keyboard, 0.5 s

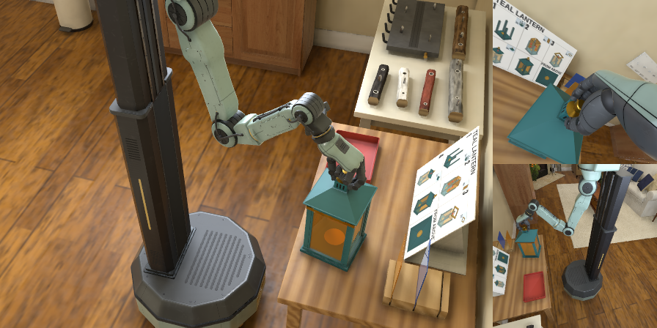R 270 1205 1134, 0 100 0, 86 0 -51, 34, tips 19 29 149, 31 82 150, 8 82 150, -13 50 70. Base. Camera 1517, -1 71 71, 100 1 0

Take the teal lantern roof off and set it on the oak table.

> d1 r17 x15 ring 0 1 -2
